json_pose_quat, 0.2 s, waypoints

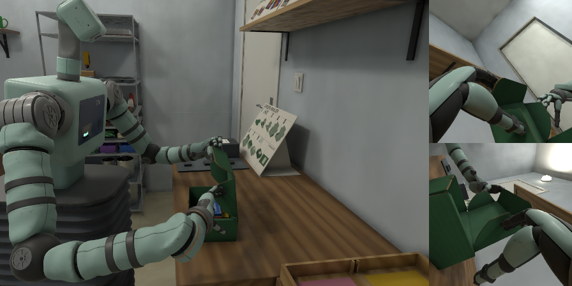R 512 -225 910, 57 58 -58, -7 74 67, 81, tips 12 -10 103, 18 88 105, 4 90 106. L 491 12 981, 7 -94 -33, -14 32 -94, 74, tips 14 3 105, 18 -84 105, 3 -83 105. Camera 490 -896 1276, 0 96 -27, 100 1 2
{"right": {"position": [0.512, -0.225, 0.910], "rotation": [0.294, 0.076, 0.884, 0.355], "gripper": 0.081, "thumb": [0.012, -0.010, 0.103], "index": [0.018, 0.088, 0.105], "middle": [0.004, 0.090, 0.106]}, "left": {"position": [0.491, 0.012, 0.981], "rotation": [0.013, 0.079, -0.813, 0.577], "gripper": 0.074, "thumb": [0.014, 0.003, 0.105], "index": [0.018, -0.084, 0.105], "middle": [0.003, -0.083, 0.105]}}

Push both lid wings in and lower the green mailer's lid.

{"right": {"position": [0.509, -0.225, 0.907], "rotation": [0.299, 0.074, 0.883, 0.355], "gripper": 0.080, "thumb": [0.013, -0.010, 0.104], "index": [0.019, 0.093, 0.103]}, "left": {"position": [0.488, 0.010, 0.977], "rotation": [-0.004, 0.061, -0.815, 0.576], "gripper": 0.075, "thumb": [0.013, 0.004, 0.104], "index": [0.018, -0.083, 0.105], "middle": [0.004, -0.083, 0.105]}}
